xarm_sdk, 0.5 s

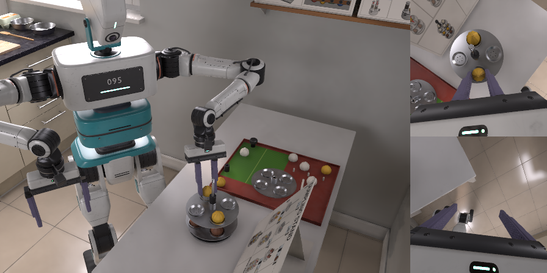R 409 -251 938, 0 0 -100, 1 -100 0, 128. L 453 201 898, 24 -4 -97, -16 -99 0, 39. Base. Camera 1292 -236 1758, -74 37 -56, 44 90 2
right.set_servo_cartesian([408.6, -251.1, 938.4, -179.9, 0.1, 0.5])
right.set_gripper_position(850)
left.set_servo_cartesian([453.0, 201.1, 897.7, 179.9, -14.2, -9.4])
left.set_gripper_position(259)
base.move(0.0, 0.0, 0.0)

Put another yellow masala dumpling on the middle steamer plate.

right.set_servo_cartesian([408.9, -251.2, 938.4, -180.0, 0.1, 0.5])
left.set_servo_cartesian([454.2, 202.1, 888.9, 179.9, -14.1, -9.9])
left.set_gripper_position(250)
base.move(-0.2, 0.0, 0.0)
